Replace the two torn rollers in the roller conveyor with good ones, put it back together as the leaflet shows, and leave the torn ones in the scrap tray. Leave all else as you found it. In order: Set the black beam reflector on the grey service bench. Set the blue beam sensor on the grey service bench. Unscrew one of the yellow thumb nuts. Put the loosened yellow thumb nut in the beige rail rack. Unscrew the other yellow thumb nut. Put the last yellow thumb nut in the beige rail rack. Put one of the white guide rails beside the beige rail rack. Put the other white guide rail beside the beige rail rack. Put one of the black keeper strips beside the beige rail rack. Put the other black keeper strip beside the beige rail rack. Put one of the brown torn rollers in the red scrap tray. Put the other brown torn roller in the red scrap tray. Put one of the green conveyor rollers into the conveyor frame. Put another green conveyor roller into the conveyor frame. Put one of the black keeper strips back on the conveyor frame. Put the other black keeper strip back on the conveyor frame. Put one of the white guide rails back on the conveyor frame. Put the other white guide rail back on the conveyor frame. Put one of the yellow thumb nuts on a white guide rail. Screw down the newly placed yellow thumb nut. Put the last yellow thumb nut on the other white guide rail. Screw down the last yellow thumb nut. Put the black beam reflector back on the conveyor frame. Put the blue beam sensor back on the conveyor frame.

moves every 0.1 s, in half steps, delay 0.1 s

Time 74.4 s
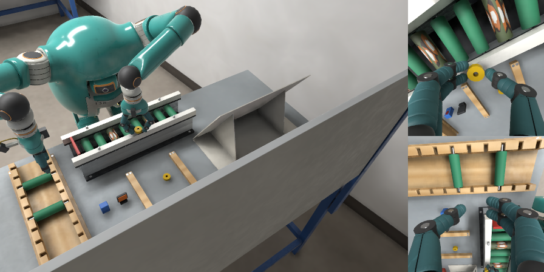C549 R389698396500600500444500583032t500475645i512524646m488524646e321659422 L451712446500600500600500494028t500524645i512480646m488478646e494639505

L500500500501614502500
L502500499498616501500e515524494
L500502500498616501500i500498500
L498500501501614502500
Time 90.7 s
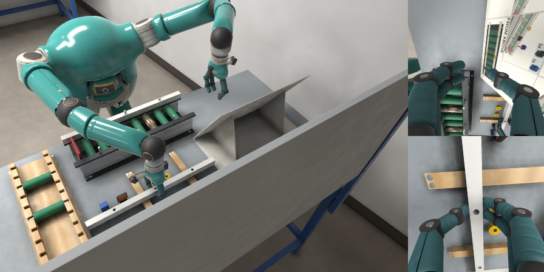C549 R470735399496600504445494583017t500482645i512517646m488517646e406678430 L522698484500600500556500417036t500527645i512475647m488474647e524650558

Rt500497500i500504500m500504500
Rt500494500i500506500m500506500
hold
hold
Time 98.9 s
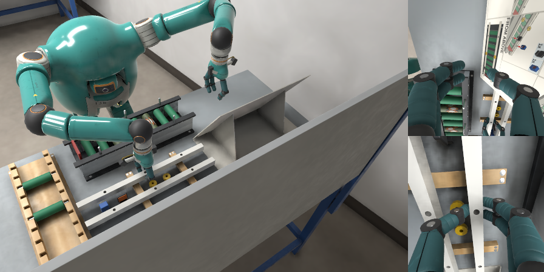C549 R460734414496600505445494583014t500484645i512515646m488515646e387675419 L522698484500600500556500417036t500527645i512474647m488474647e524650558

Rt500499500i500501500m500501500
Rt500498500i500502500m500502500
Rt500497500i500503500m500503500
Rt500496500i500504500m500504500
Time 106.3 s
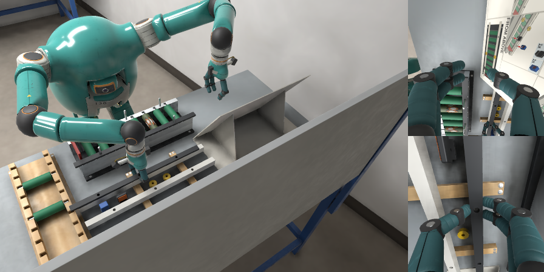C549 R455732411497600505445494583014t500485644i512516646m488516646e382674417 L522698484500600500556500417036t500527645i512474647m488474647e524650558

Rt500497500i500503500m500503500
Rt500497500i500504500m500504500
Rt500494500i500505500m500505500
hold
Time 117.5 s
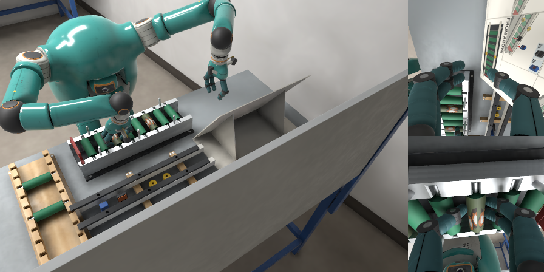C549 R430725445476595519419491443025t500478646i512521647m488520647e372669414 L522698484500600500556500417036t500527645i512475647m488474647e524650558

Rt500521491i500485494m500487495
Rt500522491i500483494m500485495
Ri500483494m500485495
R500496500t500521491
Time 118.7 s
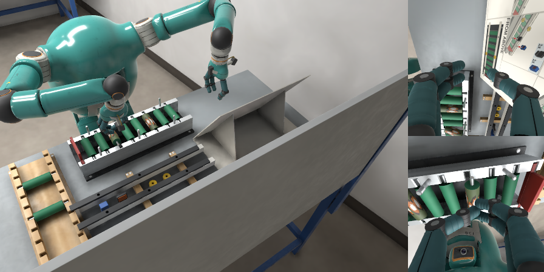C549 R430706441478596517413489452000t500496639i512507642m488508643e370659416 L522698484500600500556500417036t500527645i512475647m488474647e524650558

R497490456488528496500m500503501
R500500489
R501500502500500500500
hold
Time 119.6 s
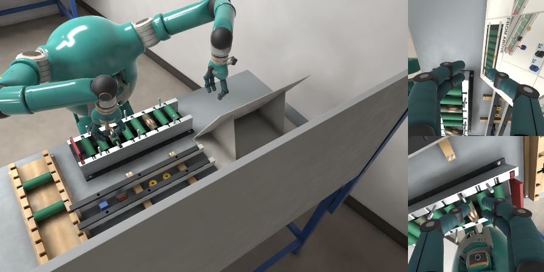C549 R429703431485598511404488474019t500481646i512517646m488518647e364655417 L522698484500600500556500417036t500527645i512475647m488474647e524650558

R487530569470476483500m500505500
R485536580463470482500
R487532573465472485500
R489524557472480489500
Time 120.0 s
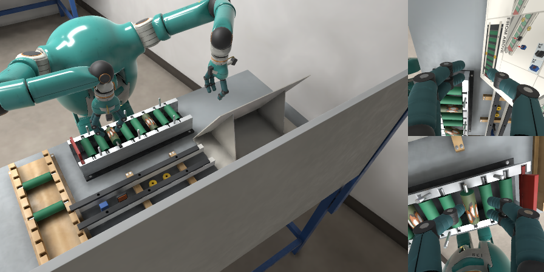C549 R427709443496599488409492460035t500473646i512526646m488525647e362653417 L522698484500600500556500417036t500527645i512475647m488474647e524650558

R494514530487490494500
hold
hold
hold
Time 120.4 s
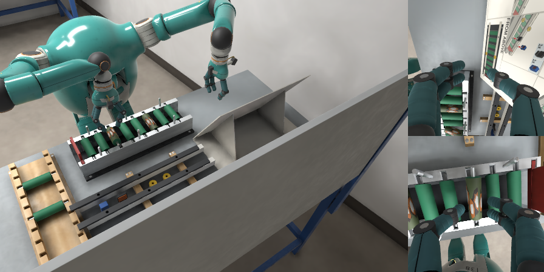C549 R425712451503597475412491453035t500473646i512526646m488526647e365652418 L522698484500600500556500417036t500527645i512475647m488474647e524650558

R501524497e504506499
R504546492498500501500
R503546490
R502536493
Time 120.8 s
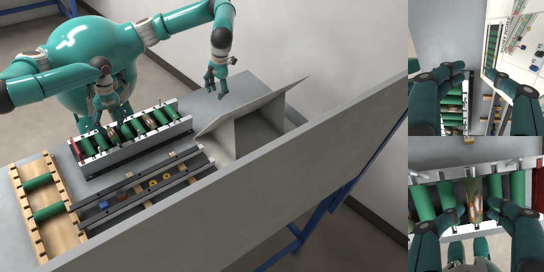C549 R426717450503597475412490453035t500473646i512526646m488526647e366653418 L522698484500600500556500417036t500527645i512474647m488474647e524650558

R503522497
R502510499
R501504497
hold
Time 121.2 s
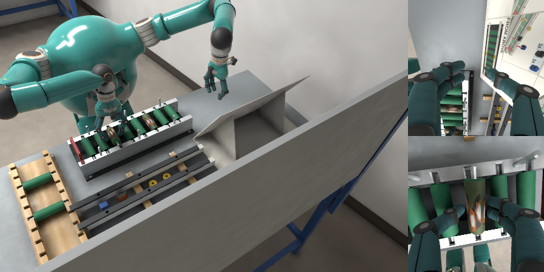C549 R426722449503597475412490453035t500473646i512526646m488526647e367657417 L522698484500600500556500417036t500527645i512475647m488474647e524650558

R500500500
Rt500505500i500496500m500496500
Ri500495500m500495500
Rt500506500m500495500
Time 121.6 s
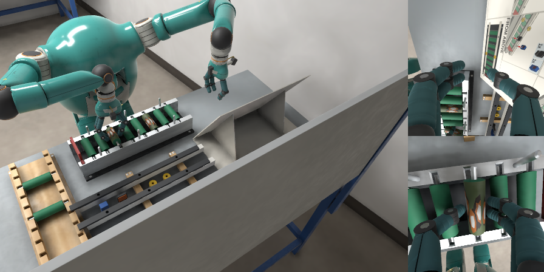C549 R426723449503597475412490453032t500476646i512525646m488524647e367657417 L522698484500600500556500417036t500527645i512474647m488474647e524650558

Rt500505500i500495500m500495500
Rt500501500i500495500m500495500
Rt500505498i500498499m500497499
Rt500515494i500491497m500489496
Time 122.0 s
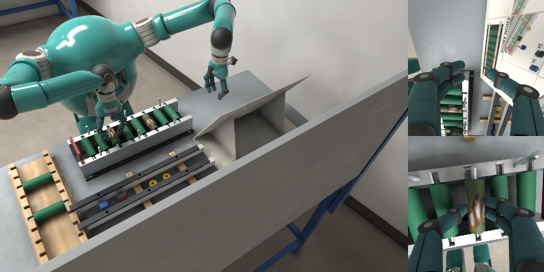C549 R426723449502597475412490453025t500478646i512520647m488521647e367657417 L522698484500600500556500417036t500527645i512475647m488474647e524650558

Rt500525489i500484494m500482493
Rt500526488i500482493m500480492
Rt500525488i500481493m500479492
Rt500525488m500478491
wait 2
Rt500513495i500490497m500489496
Rt500499500i500499500m500499500
Rt500499500i500501500m500501500
Rt500498500i500503500m500503500
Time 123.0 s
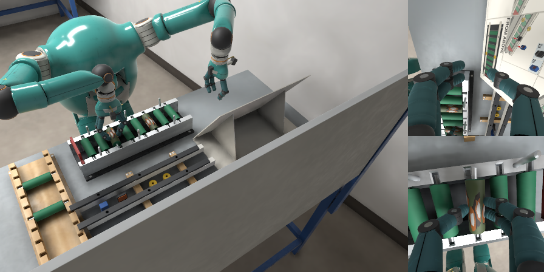C549 R426723449503597475412490453023t500480645i512519646m488521647e367657417 L522698484500600500556500417036t500527645i512475647m488474647e524650558

Rt500498500i500503500m500503500
Ri500503500
Ri500501500
hold
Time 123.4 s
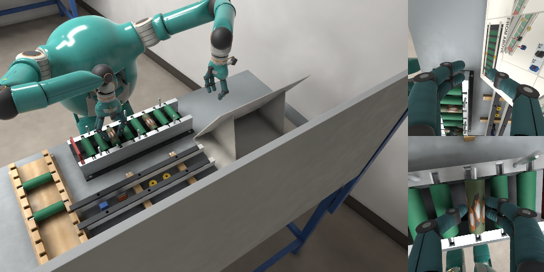C549 R426723449502597475412490453029t500477645i512523646m488524647e367657417 L522698484500600500556500417036t500527645i512475647m488474647e524650558

R499502498503500501500
R499504498507502502500
R501506497510502505500
R500506496511502507500
hold
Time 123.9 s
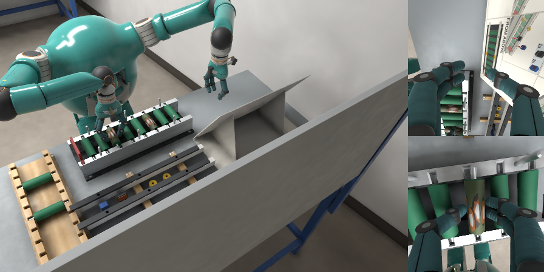C549 R426723448500598479412491453029t500477645i512523646m488524647e366658416 L522698484500600500556500417036t500527645i512475647m488474647e524650558

R499502498503500501500t500500499
hold
Rt500499500i500496500m500494500
hold
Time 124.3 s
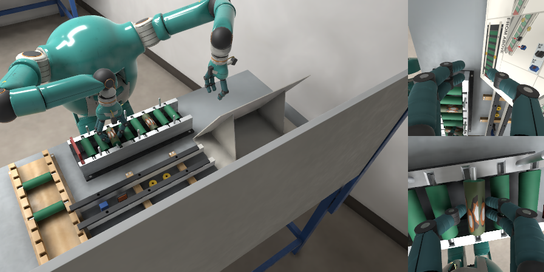C549 R426724448498598483412490453030t500476645i512523646m488524647e366659416 L522698484500600500556500417036t500527645i512474647m488474647e524650558

Rt500499501i500496501m500494500
Rt500503500i500498500m500497499
Rt500512496i500493497m500492496
Rt500520492i500487494m500486494
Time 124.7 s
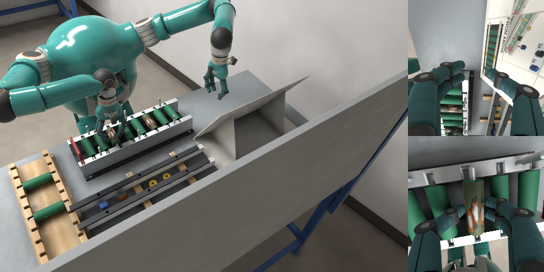C549 R426724448498598483412490453027t500475646i512520647m488520647e366659416 L522698484500600500556500417036t500527645i512475647m488474647e524650558

Rt500521491i500485494m500484494
Rm500484494
Rt500520492
hold
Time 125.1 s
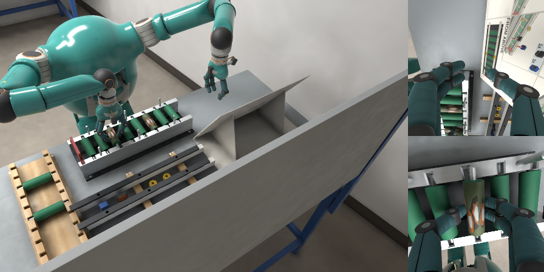C549 R426724448498598483412490453024t500478644i512519646m488519646e366659416 L522698484500600500556500417036t500527645i512475647m488474647e524650558

Ri500485495
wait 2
R500480500
R500458500
R500440500
R499430498500502500500e488462513
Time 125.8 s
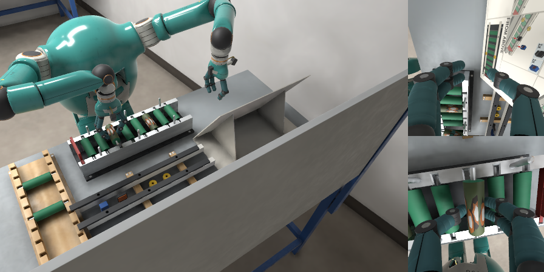C549 R426718448499598483412490453024t500478644i512519646m488519646e365657416 L522698484500600500556500417036t500527645i512474647m488474647e524650558

R493428481499510498500
R485438459498520494500
R475456426498534488500
R465476400496546484500
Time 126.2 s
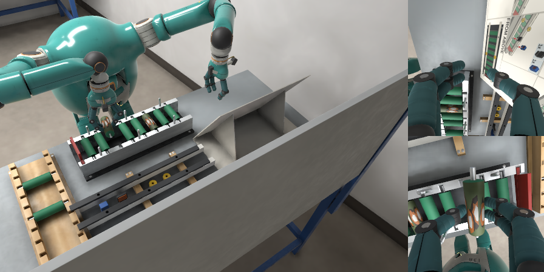C549 R424704442500598482407493463024t500478644i512519646m488519646e359650418 L522698484500600500556500417036t500527645i512475647m488474647e524650558

R460490387498550484500
R460500387498552484500e420516502
R462508386497552482500e427516506
R462512386497552480500e433518508
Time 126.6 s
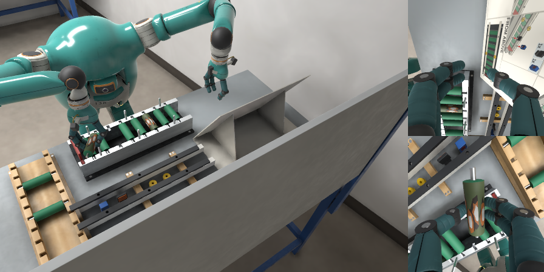C549 R416702417505598480400506501024t500478644i512519646m488519646e341653418 L522698484500600500556500417036t500527645i512475647m488474647e524650558

R460518387499552481500
R461518389499552481500
R461520389499550481500
R461522389501550478500
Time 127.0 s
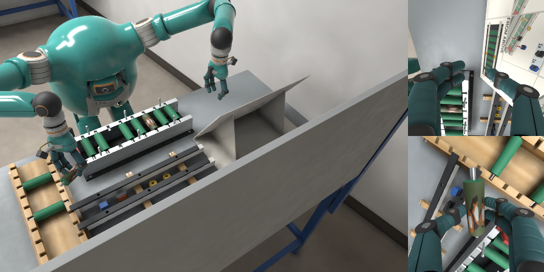C549 R406707389512596476413521544024t500478644i512519646m488519646e327659419 L522698484500600500556500417036t500527645i512475647m488474647e524650558

R461522389502550478500
R462524391503550480500
R462524391503550480500
R463524390504548477500e506514493
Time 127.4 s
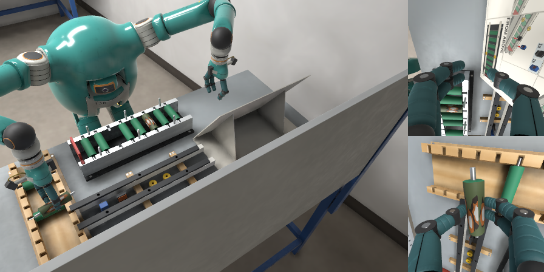C549 R399712367517595474436531571024t500478644i512519646m488519646e324663419 L522698484500600500556500417036t500527645i512474647m488474647e524650558

R463524390504548477500e515514490
R465524394505548479500e527518486
R470520409506540481500
R478516429503532484500
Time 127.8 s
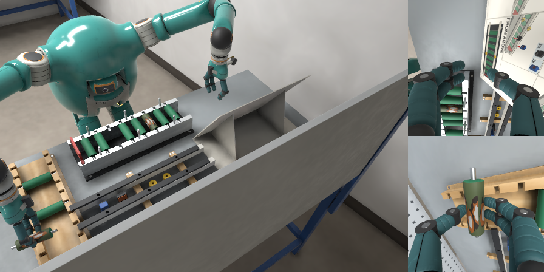C549 R391717344522593472471534589024t500478644i512519646m488519646e328666417 L522698484500600500556500417036t500527645i512474647m488474647e524650558

R488508462501518491500
R498502488
hold
R503498501498500501500
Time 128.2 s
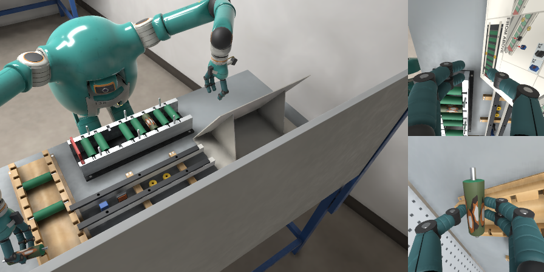C549 R389719336524592470483534592024t500478644i512519646m488519646e332669415 L522698484500600500556500417036t500527645i512475647m488474647e524650558

hold
hold
hold
B501501506
B503503517
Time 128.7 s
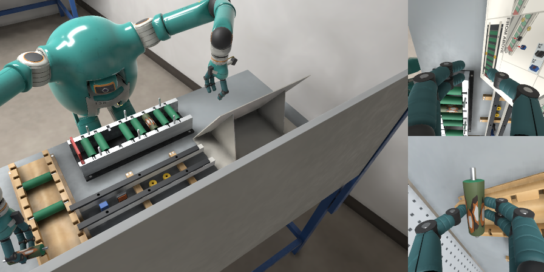C549 R389719336524592470483535592024t500478644i512519646m488519646e332669415 L522698484500600500556500417036t500527645i512474647m488474647e524650558

B505506529
B507509540
B508511549
B510512558
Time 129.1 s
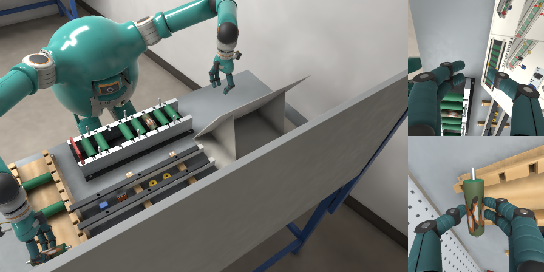C549 R408719336527592472476535591024t500478644i512519646m488519646e345669411 L529698494501600500562500422036t500527645i512475647m488474647e526650568

B511514565
R500500500 B511515571
B512516574
B512516576
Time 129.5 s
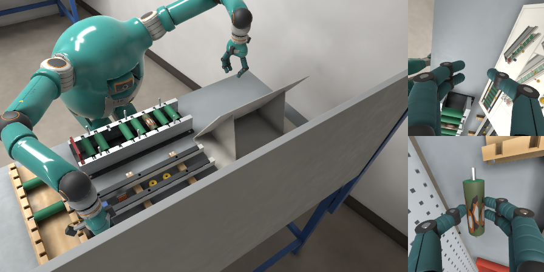C549 R456719344531592478458534584024t500478644i512519646m488519646e379669404 L544698522500600500576500435036t500527645i512475647m488474647e525650594

B512517576
B512516575
B512515571
B511514565
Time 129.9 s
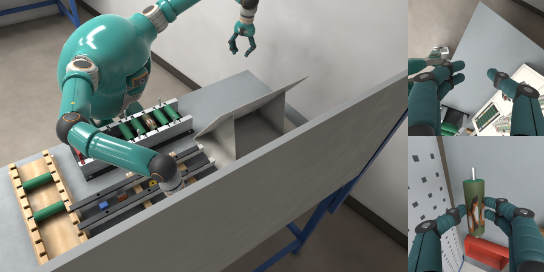C549 R509719364536592486440534572024t500478644i512519646m488519646e421669405 L553698558500600500589500455036t500527645i512475647m488474647e519650624

B509512557
B508510549
B506508539
B505506528
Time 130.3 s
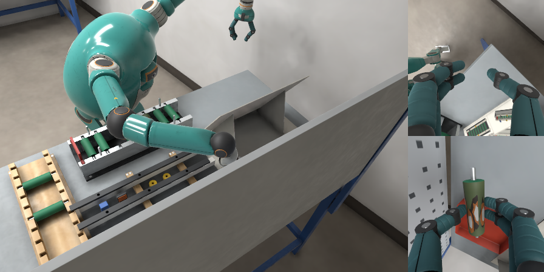C549 R546719388538592492428535560024t500478644i512519646m488519646e452669413 L555698587500600500596500471036t500527645i512474647m488474647e509650645

B503503517
hold
hold
hold
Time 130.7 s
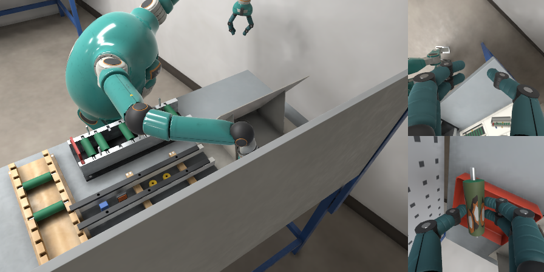C549 R557719398538592494425535556024t500478644i512519646m488519646e461669416 L554698597500600500597500477036t500527645i512475647m488474647e505650652

hold
hold
R528506507
R556516513
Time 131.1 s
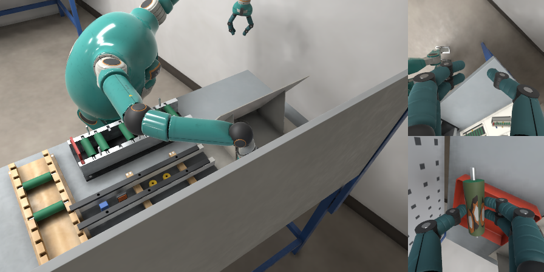C549 R556719397538592494425535556024t500478644i512519646m488519646e461669416 L554698596500600500597500477036t500527645i512475647m488474647e505650652

R570530521
R567540520
R545552511
R518558502
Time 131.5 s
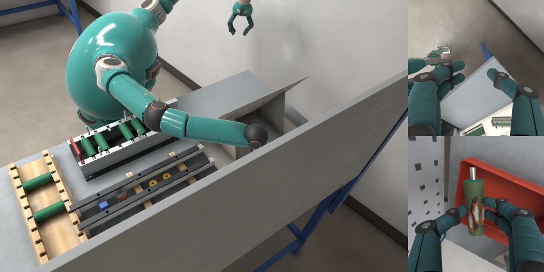C549 R570725401538592495425534556024t500478644i512519646m488519646e476674425 L554698596500600500597500477036t500527645i512475647m488474647e505650652

R504550499
R500534500t500515495i500488496m500488497
R501518502t500505499i500496499m500496499
Rt500499500i500501500m500501500
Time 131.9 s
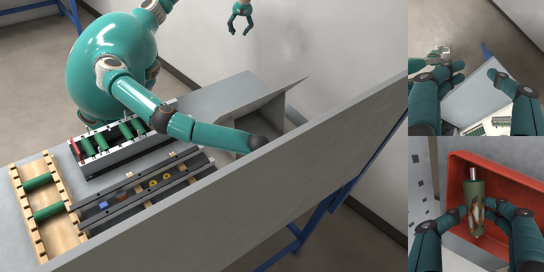C549 R572736401538592494425535556024t500478644i512519646m488519646e478680426 L554698596500600500597500477036t500527645i512474647m488474647e505650652

Rt500498500i500502500m500502500
Rt500498500i500503500m500503500
Ri500503500
Ri500504500m500504500
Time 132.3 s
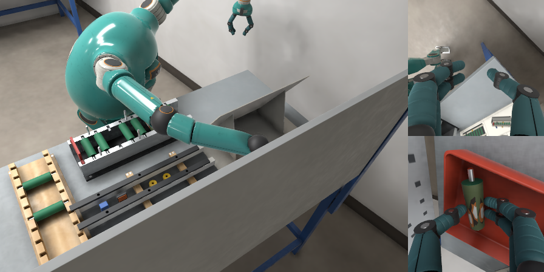C549 R572736401538592494425535556029t500475645i512522646m488522647e478680426 L554698596500600500597500477036t500527645i512475647m488474647e505650652

hold
Rt500499500
hold
hold
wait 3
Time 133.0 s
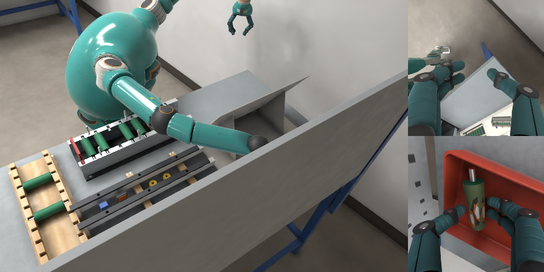C549 R572736401538592494425535556034t500474645i512525646m488525647e478680426 L554698596500600500597500477036t500527645i512475647m488474647e505650652

R499500498
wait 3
R492482501
R482464503
R472448504
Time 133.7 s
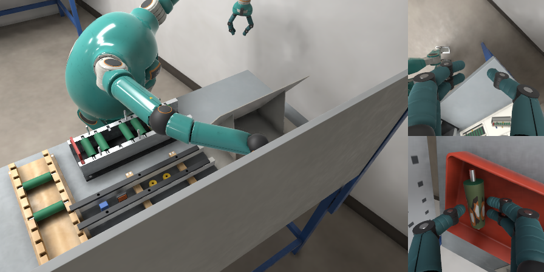C549 R571734401538592494425535556034t500474645i512525646m488525647e477679426 L554698596500600500597500477036t500527645i512475647m488474647e505650652

R466444506
R464446507
R466454506
R480472503
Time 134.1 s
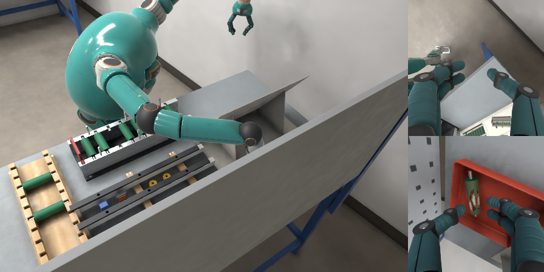C549 R564722402538592494425535556034t500474645i512525646m488525647e469672420 L554698596500600500597500477036t500527645i512474647m488474647e505650652

hold
hold
hold
B499500499
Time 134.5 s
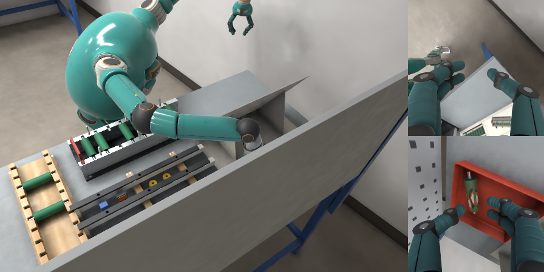C549 R562720403538592494425535556034t500474645i512525646m488525647e466670419 L554698596500600500597500477036t500527645i512475647m488474647e505650652

B491499496
B477498489
B461497482
B450496478
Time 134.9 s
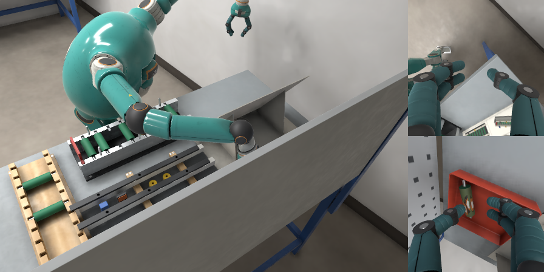C549 R554721400537592493426534558034t500474645i512525646m488525647e460670419 L549699594500600500597500475036t500527645i512475647m488474647e502650651

B446495476
B450496477
B459497481
B472498487
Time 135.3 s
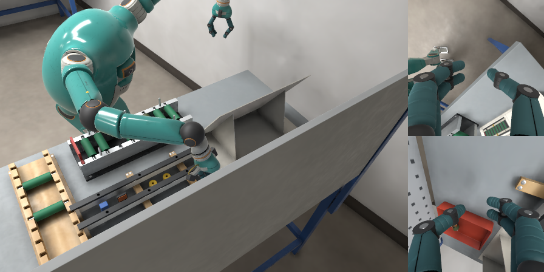C549 R516719395538592490431535563034t500474645i512525646m488525647e422670420 L526698588501600500595500468036t500527645i512474647m488474647e484650648

B488499494
hold
hold
hold
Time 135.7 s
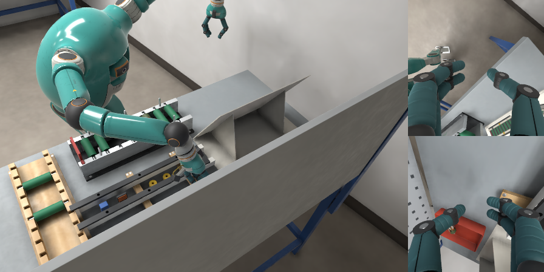C549 R512720394538592490431535564034t500474645i512525646m488525647e418670421 L524698587500600500594500467036t500527645i512475647m488474647e482650648

hold
hold
R500500500
hold
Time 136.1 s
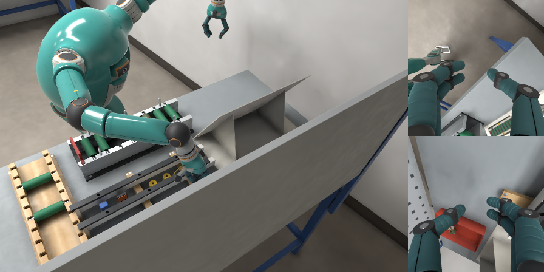C549 R512720394537592490431535564034t500474645i512525646m488525647e418670421 L524698587500600500594500467036t500527645i512474647m488474647e482650648

hold
hold
R479492525496488506500
R457484552492474514500
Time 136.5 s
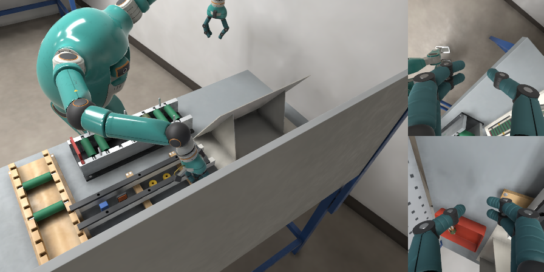C549 R511720395537592490430535563034t500474645i512525646m488525647e418670421 L525698587500600500594500467036t500527645i512474647m488474647e482650648

R439478572489464517500
R431474583488458519500
R426474589489454523500
R427476591490452525500
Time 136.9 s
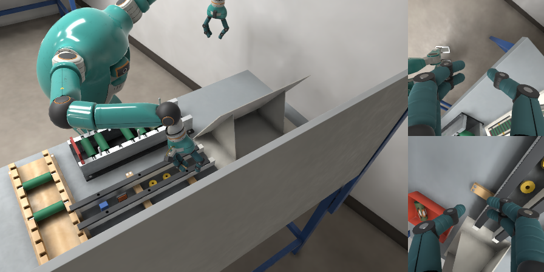C549 R495714414526596491410527533034t500474645i512525646m488525647e406664417 L524698587500600500594500467036t500527645i512474647m488474647e482650648

R430478592492452524500
R433480595494450524500
R434486599496448525500e495482504
R438488602499446526500e505482507
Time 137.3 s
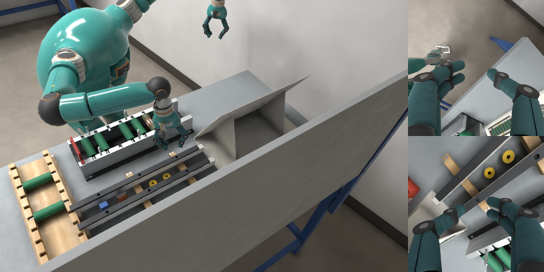C549 R481710431514599492401514500034t500474645i512525646m488525647e402662417 L525698587500600500594500467036t500527645i512475647m488474647e482650648

R440492603499444526500e516484509
R443500604501444525500
R445504604505448524500
R445514599506456521500
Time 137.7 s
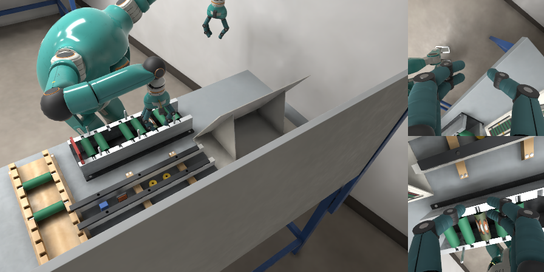C549 R468709454499600493408496460034t500474645i512525646m488525647e404659419 L525698587500600500594500467036t500527645i512475647m488474647e482650648

R453524581505472513500
R464532558503490508500
R480522531501498504500
hold
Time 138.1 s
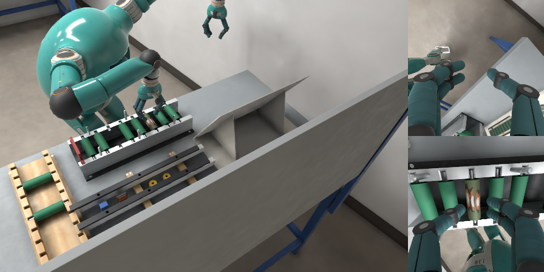C549 R458715469492599494417490445034t500474645i512525646m488525647e409659420 L525698587500600500594500467036t500527645i512475647m488474647e482650648

hold
hold
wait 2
R503502501
hold
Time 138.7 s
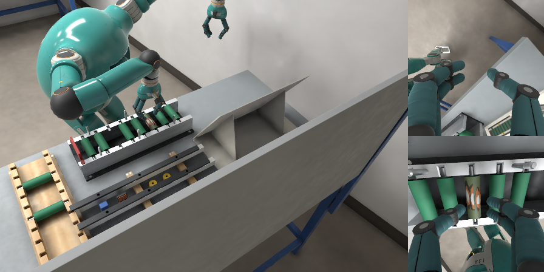C549 R458715470491599494417490445034t500474645i512525646m488525647e410659420 L525698587500600500594500467036t500527645i512474647m488474647e482650648

hold
hold
R500522500
R501546497
